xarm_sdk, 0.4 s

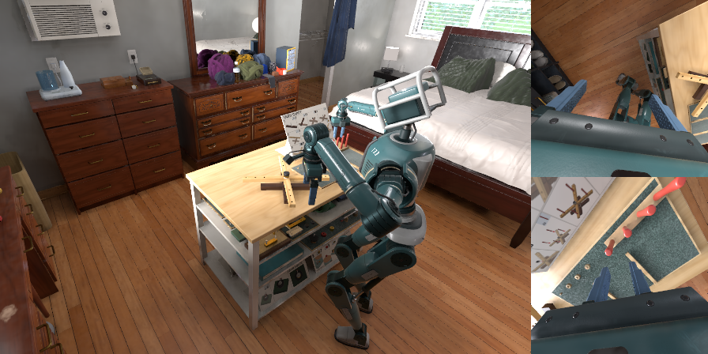R 343 -589 164, 0 0 -100, -88 -47 0, 34. L 309 382 387, 0 0 -100, 39 -92 0, 110. Base. Camera 163 1202 978, 29 -78 -55, -93 -36 3
right.set_servo_cartesian([342.8, -589.4, 163.7, -179.9, 0.0, -61.7])
right.set_gripper_position(266)
left.set_servo_cartesian([309.3, 381.6, 387.0, 179.9, 0.1, 22.9])
left.set_gripper_position(850)
base.move(0.0, 0.0, 0.0)

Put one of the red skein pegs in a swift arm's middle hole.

right.set_servo_cartesian([309.9, -686.9, 166.1, -180.3, -0.1, -61.0])
base.move(0.2, 0.1, 0.0)
